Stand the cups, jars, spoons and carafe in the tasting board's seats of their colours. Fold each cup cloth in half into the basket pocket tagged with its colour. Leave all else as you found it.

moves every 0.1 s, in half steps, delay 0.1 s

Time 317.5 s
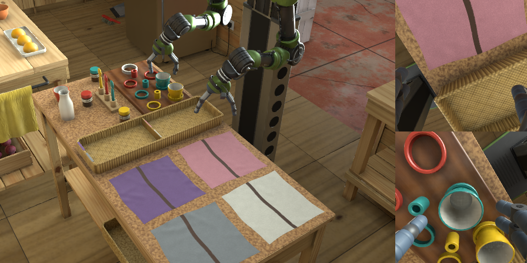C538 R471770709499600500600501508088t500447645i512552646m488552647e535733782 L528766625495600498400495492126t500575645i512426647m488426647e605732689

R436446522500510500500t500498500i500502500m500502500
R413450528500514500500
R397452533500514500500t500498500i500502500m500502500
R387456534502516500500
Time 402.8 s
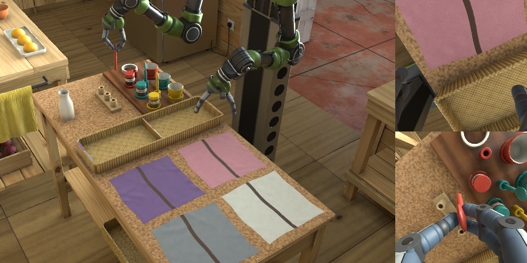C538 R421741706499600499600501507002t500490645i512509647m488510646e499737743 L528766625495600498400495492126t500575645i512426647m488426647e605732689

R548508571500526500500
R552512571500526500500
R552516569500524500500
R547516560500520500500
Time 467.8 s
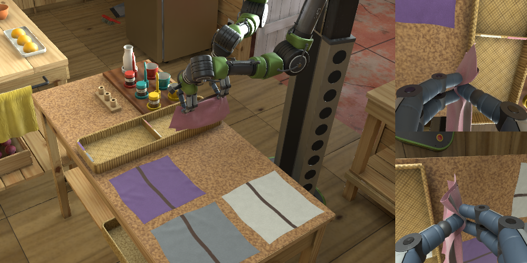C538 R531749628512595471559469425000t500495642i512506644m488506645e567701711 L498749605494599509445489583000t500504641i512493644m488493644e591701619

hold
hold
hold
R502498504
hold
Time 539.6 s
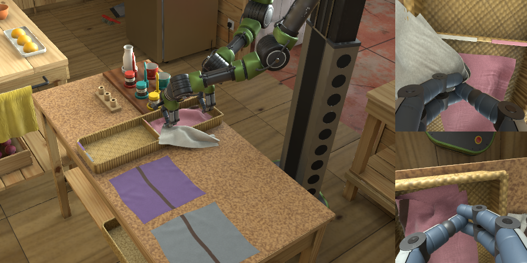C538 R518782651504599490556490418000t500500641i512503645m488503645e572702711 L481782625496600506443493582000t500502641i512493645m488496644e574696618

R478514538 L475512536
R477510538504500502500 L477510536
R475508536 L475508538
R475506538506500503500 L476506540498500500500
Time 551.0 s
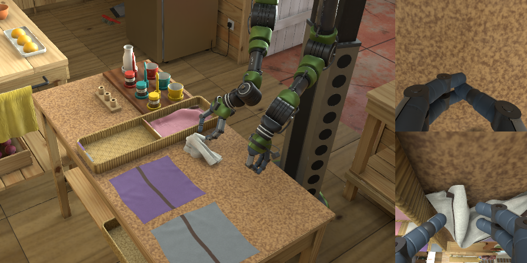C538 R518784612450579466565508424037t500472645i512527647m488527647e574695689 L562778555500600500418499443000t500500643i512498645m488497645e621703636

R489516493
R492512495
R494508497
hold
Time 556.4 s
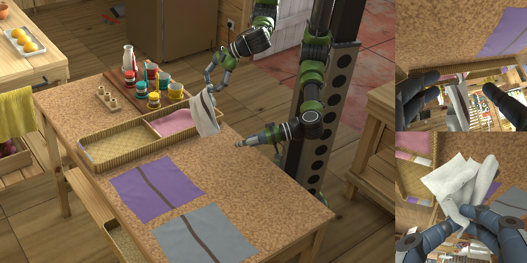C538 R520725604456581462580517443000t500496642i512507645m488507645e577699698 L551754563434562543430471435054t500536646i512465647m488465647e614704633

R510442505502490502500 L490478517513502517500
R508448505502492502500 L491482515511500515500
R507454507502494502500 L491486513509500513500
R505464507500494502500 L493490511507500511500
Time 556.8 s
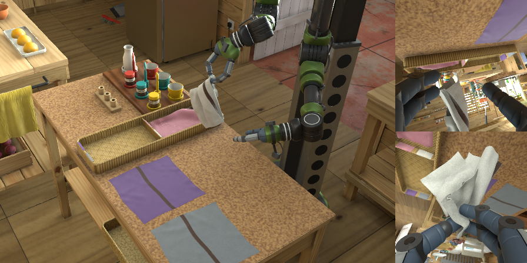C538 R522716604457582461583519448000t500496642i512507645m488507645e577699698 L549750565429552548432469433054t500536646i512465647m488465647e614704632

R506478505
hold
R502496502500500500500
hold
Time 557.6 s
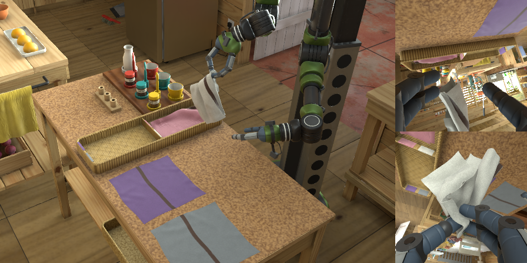C538 R522711604458581460584519450000t500496642i512507645m488507645e577698697 L548749566427547550434468432054t500536646i512465647m488465647e614704632

R502498504 L502498504
hold
hold
hold
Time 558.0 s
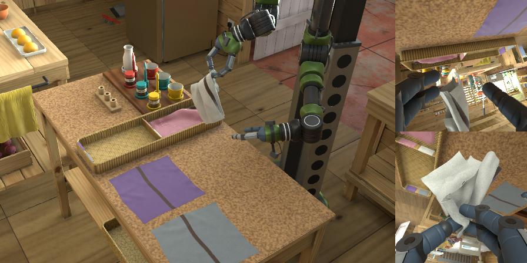C538 R522711604458581460584519450000t500496642i512507645m488507645e577698697 L548749566427547550434468432054t500536646i512465647m488465647e614704632

hold
hold
hold
hold
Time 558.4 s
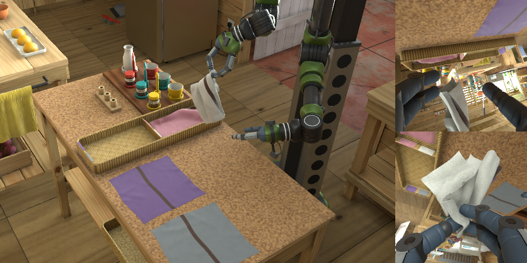C538 R522711604458581460584519450000t500496642i512507645m488507645e577698697 L548749566427547550434468432054t500536646i512465647m488465647e614704632

hold
hold
R502488504 L499496508506502505500
R502478504 L495494512509502509500t500499500i500501500m500501500
R502466504 L492494517515502513500
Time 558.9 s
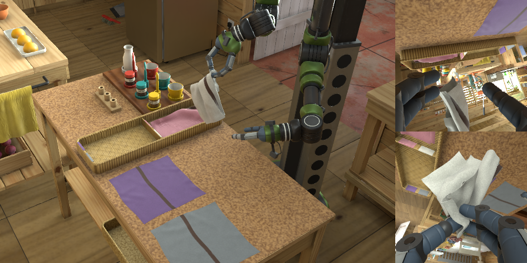C538 R522711605458581460584519450000t500496642i512507645m488507645e577698697 L548749567427546550434469432054t500536646i512465647m488465647e614704632

R502458502 L488494521517502516500
R502452502 L486492525518504520500t500495499i500504499m500504499
R502450502 L484492527520504520500t500497500i500502500m500502500
R504448502 L484492527522504522500t500494499i500505499m500505499
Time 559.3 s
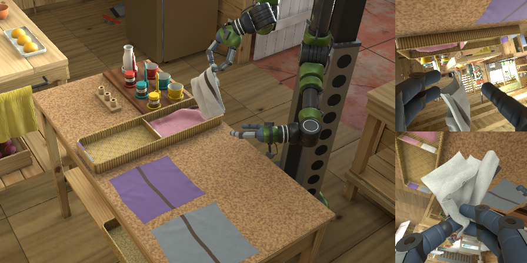C538 R522704605458581460584519450000t500496642i512507645m488507645e577698696 L546748570424534555435469430049t500534645i512467646m488467646e614704631

R504448502 L485492529522504522500t500499500i500501500m500501500
R504450500 L485494529520504520500
R502452500 L486494527518504518500t500500501
R502460502 L486494523517502516500t500500501i500500501
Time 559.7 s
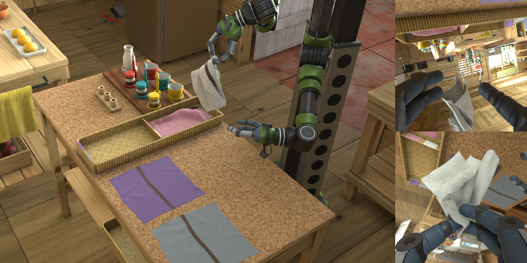C538 R523696604458581460584519450000t500496642i512507645m488507645e576696692 L543747574422518560437471428045t500531645i512469646m488469646e614704630

R500466502 L488494517515502513500
Li500501500
L497496508
R502494504
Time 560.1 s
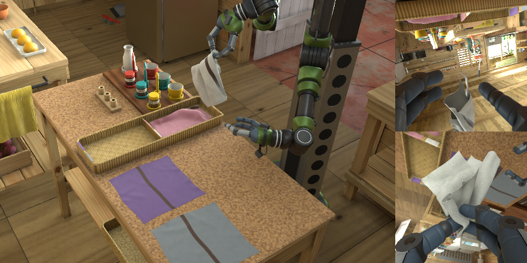C538 R522692604458581460584519450000t500496642i512507645m488507645e576695690 L541746577422509562438472427045t500531646i512469647m488469646e614704628

L502498504500500502500
hold
hold
hold
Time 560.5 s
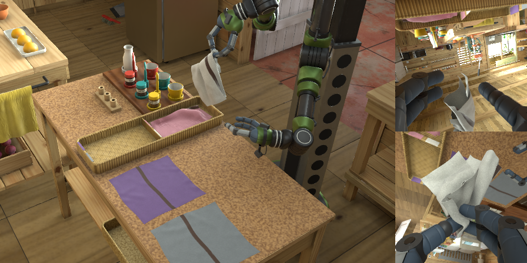C538 R522691604458581460584519450000t500496642i512507645m488507645e576695689 L541746577422508562438472427045t500531646i512470646m488469646e614704628

R502500502
hold
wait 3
R504506502500502500500 L502498500498500496500t500501499i500498500m500499500
R506514501500506500500 L502498498499500492500t500503499i500497500m500498500
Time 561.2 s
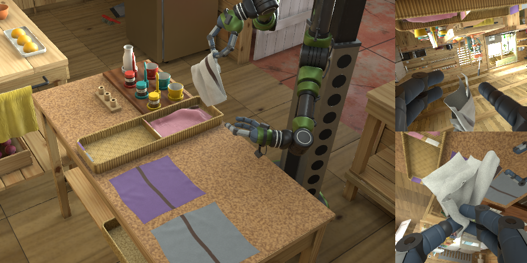C538 R522691604458581460584519450000t500496642i512507645m488507645e576695689 L541746577422508562438472427045t500531646i512470646m488469646e614704628

R506524499500508500500 L504498496497498488500t500503500
R508530497500510500500 L504498496497498484500t500504500i500496500m500497500
R509534495500510500500 L507498495496498482500m500497500
R509538495500512500500 L507498495496498482500t500503500i500496500m500496500
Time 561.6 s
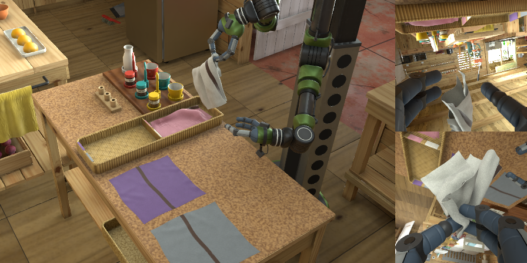C538 R523695603456581462582519446000t500496642i512507645m488507645e576695689 L541746576423514562437475426051t500535645i512466646m488467646e614704629

R509542495500514500500 L507500495496498480500
R509544495500514500500 L504500496496498480500t500503500i500497500m500496500
R509546495500514500500 L504498498496498480500
R509546495500514498500 L502498498496498480500t500503500i500497500m500497500
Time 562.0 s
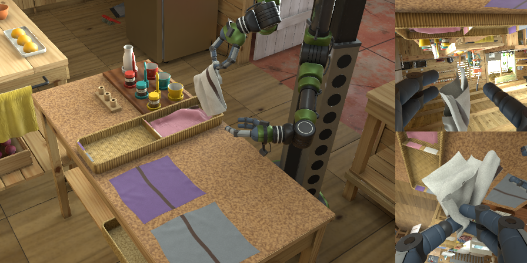C538 R524702602453582466578519440000t500496642i512507645m488507645e577695689 L542746575424524561435481426057t500538645i512463646m488463646e615704632

R510546495500514498500 L500498502496496480500
R510546495500514500500 L497500506496496480500t500503500i500497500m500498500
R511546493500514500500 L495500510494496479500
R511544493500514500500 L493498513494496479500t500503500i500498500m500497500
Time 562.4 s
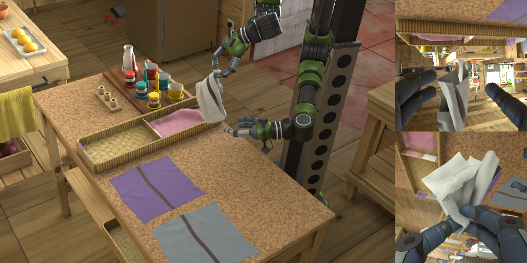C538 R525710601451582470573519434000t500496642i512507645m488507645e577694688 L542747575426534559435487426063t500541645i512460646m488461646e616703634

R511542493500514500500 L490498519494496479500
R510540495500514500500 L488498523496496480500t500502500i500498500
R508538497500512500500 L488500523496496482500
R508534499500510500500 L488498521495496484500t500501500i500498500m500498500
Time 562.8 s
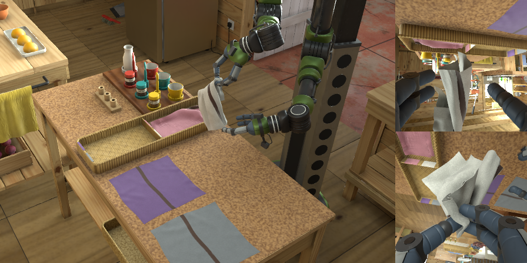C538 R527717600449582474568519429000t500496642i512507645m488507645e578693686 L540747577430544556435492425067t500543645i512459646m488459646e618703638

R506528497500508500500 L488498519495496486500t500501500
R506522497498508500500 L491498515495496488500
R504514498
hold
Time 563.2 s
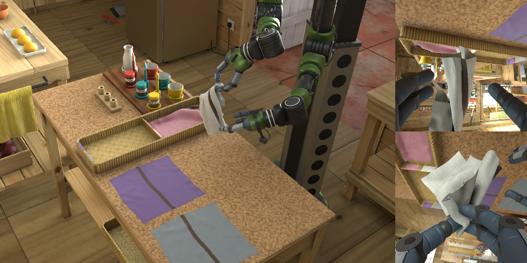C538 R527722599448582476564519426000t500496642i512507645m488507645e578693684 L539747580433551553436495423069t500544645i512458646m488457646e620702641

hold
hold
hold
hold
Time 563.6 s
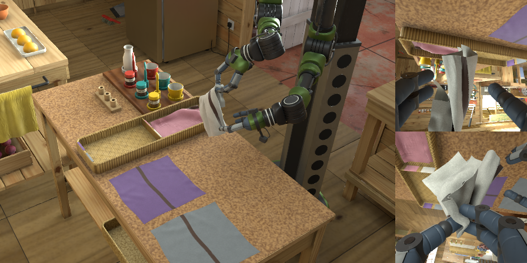C538 R528722599447582476563519425000t500496642i512507645m488507645e578692684 L538747580433552553436495423069t500544645i512457646m488457646e621702642

hold
R502500502500500502500
hold
hold
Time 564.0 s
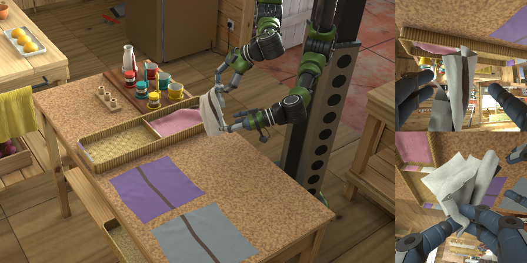C538 R527722599447581476563519425000t500496642i512507645m488507645e578692684 L538747580433552553436495423069t500544645i512457646m488457646e621702642

hold
hold
hold
hold
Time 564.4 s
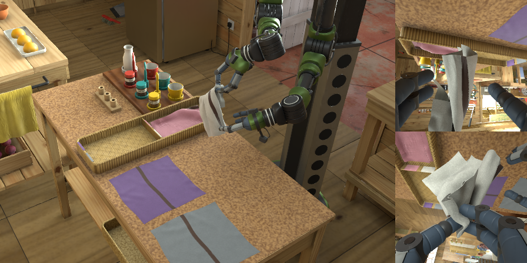C538 R528723599447581476563519425000t500496642i512507645m488507645e578692684 L538747580433552553436495423069t500544645i512457646m488457646e621702642

hold
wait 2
L495502510
L489508515
L482512520
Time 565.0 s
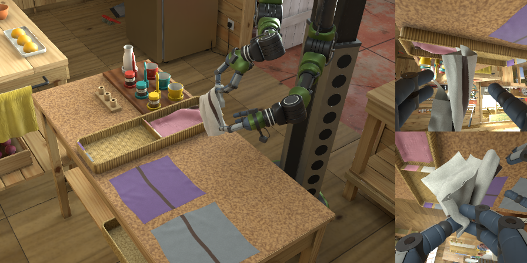C538 R528723598447581476563519425000t500496642i512507645m488507645e578692684 L538747580433552553436495423069t500544645i512457646m488457646e621702642

L476516524
L474516526
L471518528
L473518528
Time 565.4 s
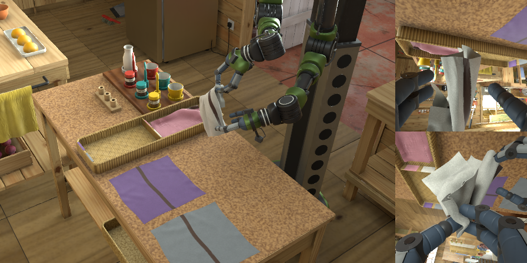C538 R528723599447581476563519425000t500496642i512507645m488507645e578692684 L535750583433552553436495423069t500544645i512457646m488457646e623702642

L474518526
L478516522
L482512518
L489508513
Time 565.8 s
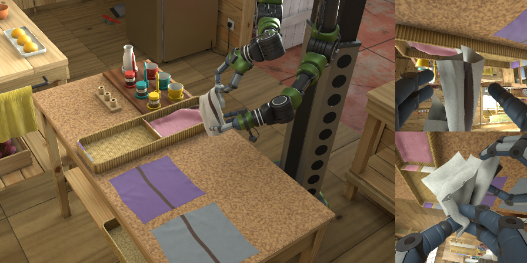C538 R528723599447581476563519425000t500496642i512507645m488507645e578692684 L530753587433552553436495423069t500544645i512457646m488457646e624702641

hold
hold
Lt500496500i500504500m500505500
Lt500495500i500505500
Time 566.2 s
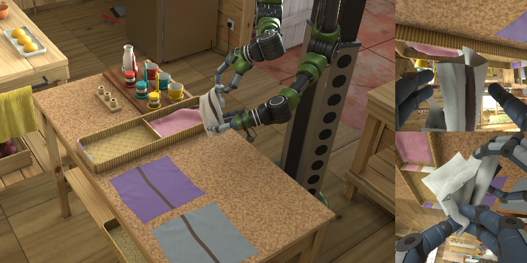C538 R528723598447581476563519425000t500496642i512507645m488507645e578692684 L529754588433552553436495423069t500544645i512457646m488457646e625702641

Lt500495500i500505500m500505500
Lt500495500i500504500m500504500
Lt500498500i500502500m500502500
Lt500493499i500505500m500505500
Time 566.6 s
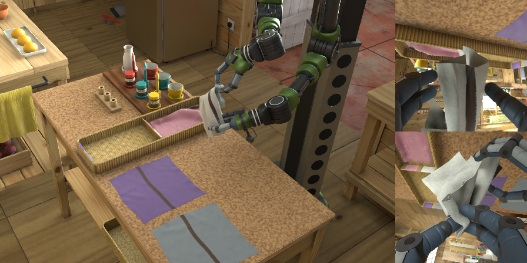C538 R528723599447581476563519425000t500496642i512507645m488507645e578692684 L529754588433552553436495423058t500538645i512463646m488463646e625702641

Lt500496500i500504500
Lt500496500i500505500m500505500
Lt500496500
Lt500488498i500509499m500509499
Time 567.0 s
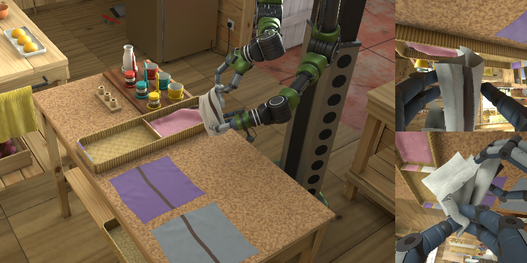C538 R528723599447581476563519425000t500496642i512507645m488507645e578692684 L529754588433552553436495423049t500533645i512467647m488467646e625702641

Lt500480495i500515497m500515497
Lt500479493i500517496m500517496
Lt500483494i500516496m500515496
Lt500488496i500512497m500512497
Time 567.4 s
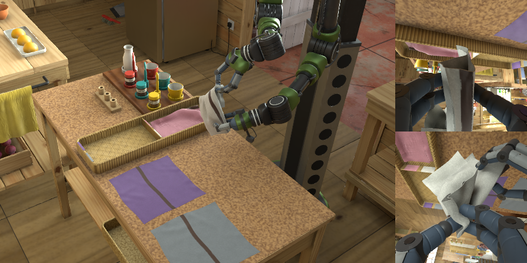C538 R528723599447581476563519425000t500496642i512507645m488507645e578692684 L529754588433552553436495423013t500513640i512482644m488482643e625702641

Lt500492499i500509499m500509499
Lt500494499i500507499m500507499
Lt500495500i500506500m500506500
Lt500494499i500506499m500507499
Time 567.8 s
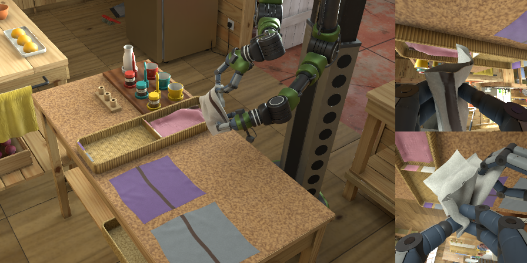C538 R528723599447581476563519425000t500496642i512507645m488507645e578692684 L529754588433552553436495423000t500504638i512492642m488491642e625702641

Li500507498m500507498
Lt500492497i500508497m500508497
Li500509497m500509497
Lt500492497
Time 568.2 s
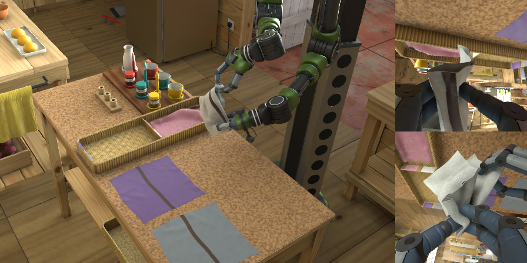C538 R528723599447581476563519425000t500496642i512507645m488507645e578692684 L529754588433552553436495423000t500504640i512493644m488492644e625702641

Lt500491496
Li500509496m500510496
Lt500490496i500510496
hold
Lt500490495m500511496
Li500511495
Lt500489494m500512495
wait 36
R500500504498498500500 L497494492492504499500
R499502506496496500500 L494490479486508499500
R497504506492494499500 L491484465478512498500
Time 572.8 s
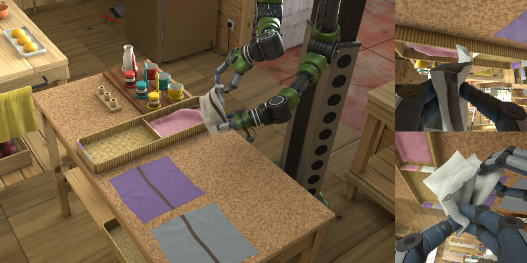C538 R527723599447581476564519425000t500496642i512507645m488507645e578692684 L528754588433553552435494424000t500503641i512493644m488492645e625702640

R497504506490492499500 L490480457472514496500
R497506506490490499500 L488476453468518495500
R497506506488490501500 L487474449466520495500
R497508506488490501500 L487472449466522495500
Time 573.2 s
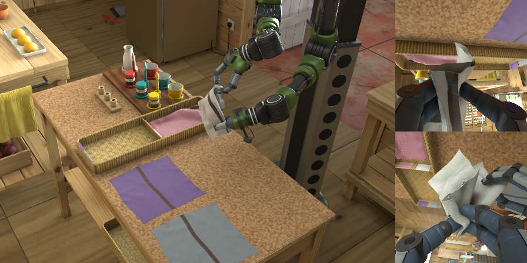C538 R527724599449580469567515427000t500496642i512507645m488507645e578694687 L527751581439562549429484431000t500503641i512493644m488492645e622703636

R495510506488490501500 L484472450464522495500i500511495
R495512506488490501500 L484470456464522497500
R495512506488490501500 L483470466464524497500
R497512506488490501500 L482468476466524497500
